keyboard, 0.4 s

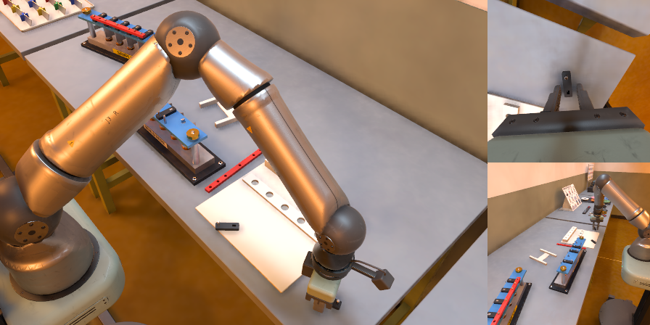R 147 769 386, 0 100 0, -42 0 -91, 30. Camera 782, 0 72 70, 100 1 0

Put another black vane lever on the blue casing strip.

> x30
